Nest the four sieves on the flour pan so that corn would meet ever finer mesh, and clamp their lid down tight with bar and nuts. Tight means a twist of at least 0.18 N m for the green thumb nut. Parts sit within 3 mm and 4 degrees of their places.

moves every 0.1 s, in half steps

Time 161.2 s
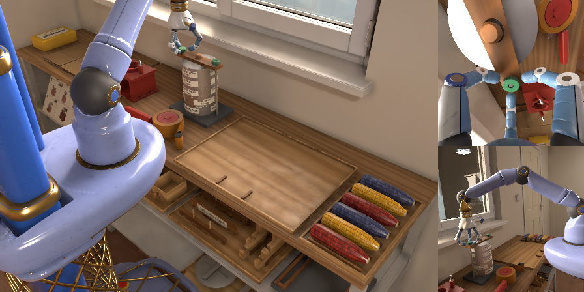C536 R466655609503600499400503491041t500472633i525514633m475514633e455569532

R500500500500464500500
hold
R500500500500500500500
Rt500501500i499500500
R500500500500504500500t500507500i494497500m505497500
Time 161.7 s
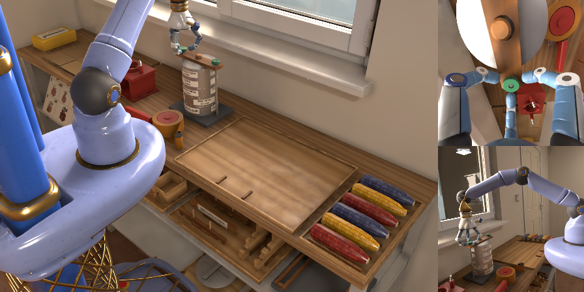C536 R466655609503600499402503482041t500472633i525514633m475514633e455570532

R499500498500506500500t500512500i490495500m510494500
R499500498500514500500t500511500i489494500m511494500
R500498500500526500500t500509500i490494500m510494500
R497498499500540500500t500499498i497498497m502498497
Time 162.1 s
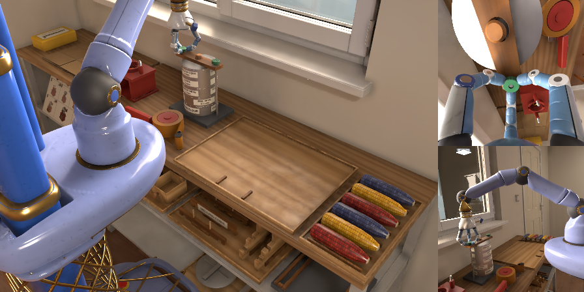C536 R466655609503600499400503494023t500481634i517510634m483510634e455569532

R497500499500556500500t500503494i490495491m508494491
R500502500500572500500t500509490i485492485m514491485
R500498500500584500500t500511492i485492488m515492488
R502496499500590500500t500510494m513493490
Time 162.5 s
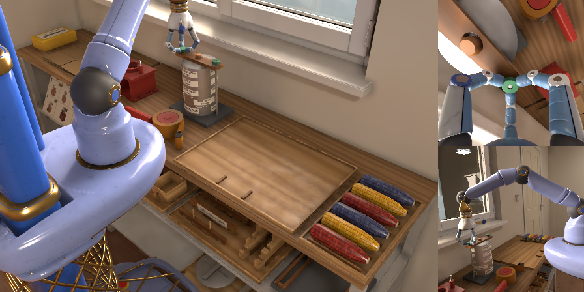C536 R465656609502600497411503545021t500480631i516508631m484508631e452569532

R501494497500594500500i487493491m513493491
R501494497500594500500t500509495
R501494497500594500500i487493490
R501496497502594499500
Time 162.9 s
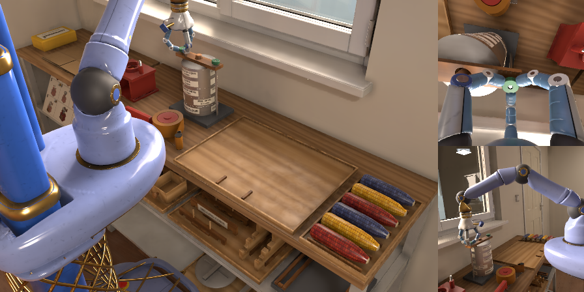C536 R465656609500600497455503589021t500480631i516508631m484509631e448569534

R499496498502592499500
R499494498501584502500
R499494498501570502500
R499494498500562500500
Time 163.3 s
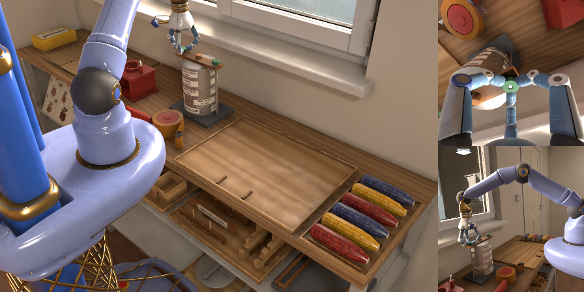C536 R466656609497600498525502597021t500481631i516508631m484509631e445569534

R499496498500560500500
R499496498500560500500
R499494498500558500500m513491490
R498494497502558499500
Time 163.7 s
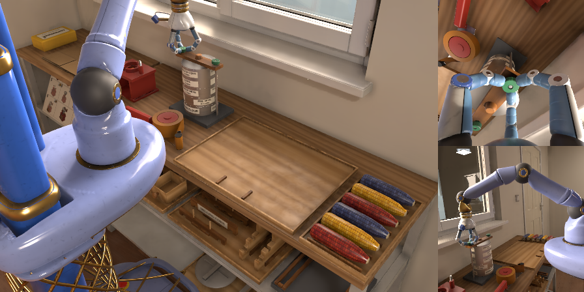C536 R466656609497600499566503575021t500480631i516508631m484509631e442569535

R498494497502560499500
R496494498500560500500
R497494499500560500500
R497494499500560500500
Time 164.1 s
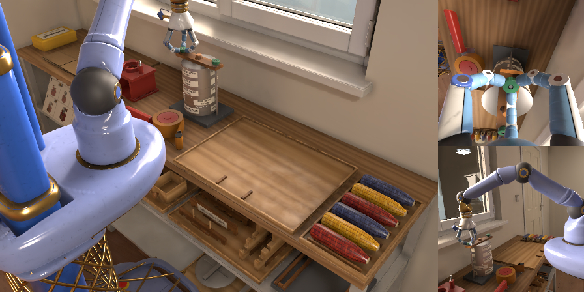C536 R466656609497600501593503538021t500481631i517508631m485510631e440569536

R497494499500560500500i485493489m512489490
R497494499500560500500
R497494499502558499500
R497494499502558499500
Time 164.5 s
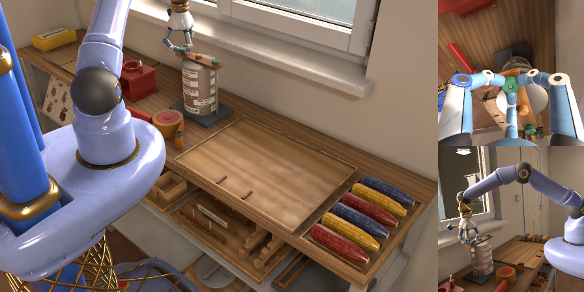C536 R466656609498600502600503493021t500481631i517507631m485510631e437570536

R497494499500560500500
R497494499500550500500
R497494499500534500500i484495489m510488490
R498494501500524500500
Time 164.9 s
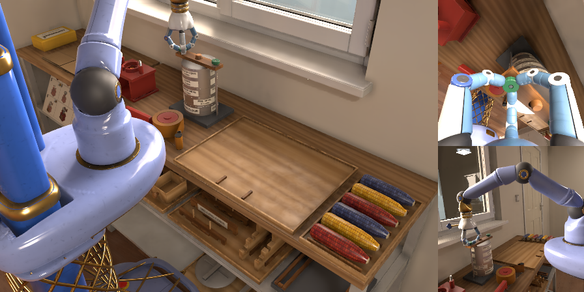C536 R466656609498600503591503458022t500481631i518507631m485510631e435570537

R498494501500520500500
R497494499502520499500
R500498500500498500500
Ri483496489m509487490
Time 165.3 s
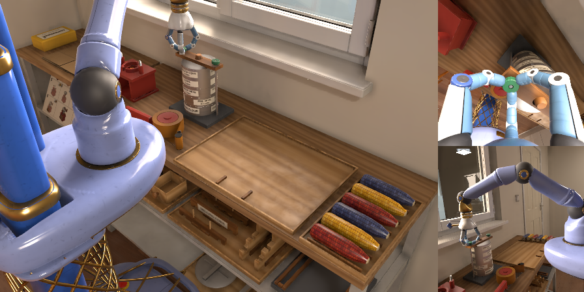C536 R466656609498600503587503451021t500481631i517507631m485510631e435570537

R500498500
hold
hold
R499498498500508500500
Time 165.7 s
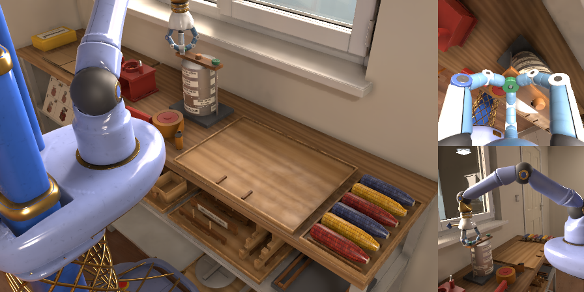C536 R466656609498600503588503452021t500480631i517508631m484509631e435570537

R499498498500514500500
R499498498500512500500
hold
hold
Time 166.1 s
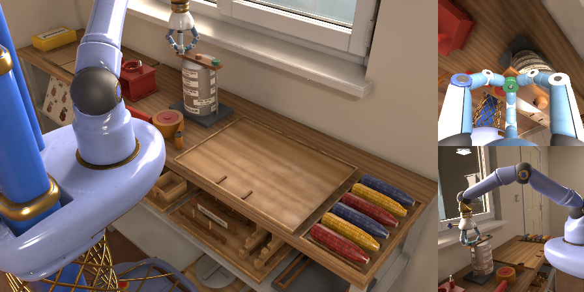C536 R466656609498600503584503446021t500480631i517508631m485509631e435570537

hold
hold
R499498498500496500500t500505498i491497496m506494496
R500498500500490500500t500499500i499500500m501500500
